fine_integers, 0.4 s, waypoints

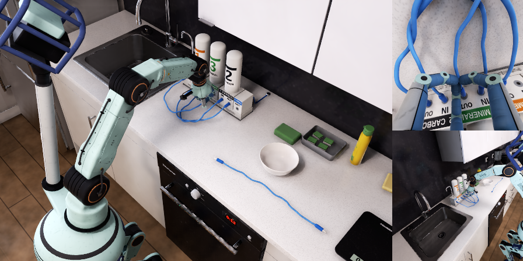R 585 154 960, 28 11 -95, 52 82 25, 0, tips 0 -7 133, 8 7 134, -6 0 132. Base. Camera -201 -886 2080, 41 58 -71, 81 -58 0
58474,15357,95976,8452,27641,2747,0,0,-674,13283,772,693,13383,-645,35,13197,0,0,0

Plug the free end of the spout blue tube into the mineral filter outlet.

58877,15536,95917,8447,27632,2755,0,0,319,12510,-657,-376,12089,706,-355,12105,19,1,0
